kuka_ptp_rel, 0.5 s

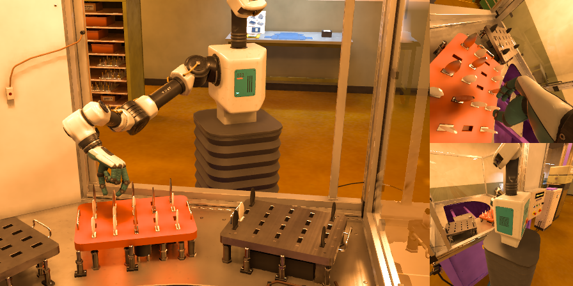R joints 43 55 62 79 -97 -87, 486 -568 206, 27 -11 -96, 39 92 0, 26, tips 15 26 125, 23 67 125, 6 68 125, -10 40 66, -22 39 59. Torso joints 460. Base. Camera 1911 -667 879, -90 26 -35, 28 96 0

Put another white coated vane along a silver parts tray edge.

PTP_REL {A1 -4.37, A2 -2.87, A3 -5.15, A4 -1.15, A5 6.00, A6 -6.65}
GRIP(9.0)
SET_thumb({thumb_x 0.1, thumb_y 9.6, thumb_z 0.1})
SET_index({index_x 0.0, index_y -9.0, index_z 0.1})
SET_middle({middle_x -0.1, middle_y -9.4, middle_z 0.2})
